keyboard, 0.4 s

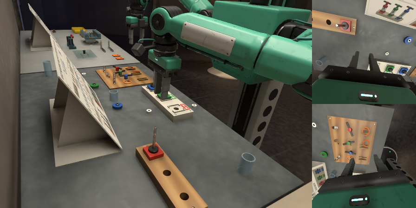R -85 268 1180, 0 100 0, 71 0 70, 60. L 36 288 607, 0 100 0, -47 0 88, 31. Base. Camera 453, 3 48 88, 100 -7 0

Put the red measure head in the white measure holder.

L> a10 f16 s95
